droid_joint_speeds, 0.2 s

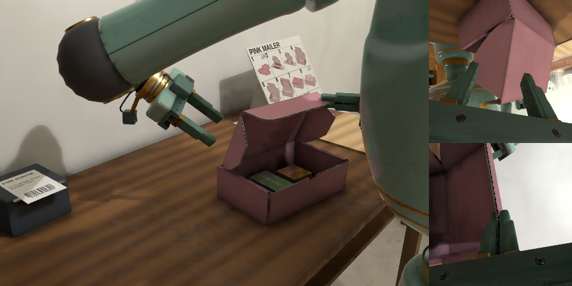R joints -3 32 -47 120 26 1 -104, 335 6 196, 60 80 3, -4 -1 100, 2. L joints 45 57 -56 89 148 -100 90, 384 240 165, -33 -71 -63, 72 -62 32, 58. Torso joints 390. Base. Camera -317 619 463, 81 -44 -38, -48 -88 0

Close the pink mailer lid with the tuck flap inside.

[0.00, 0.00, 0.00, 0.00, 0.00, 0.00, 0.00, 1.00, -0.10, -0.01, -0.03, 0.19, -0.11, 0.24, 0.16, 0.50, 0.000, 0.000, 0.000, 0.00]
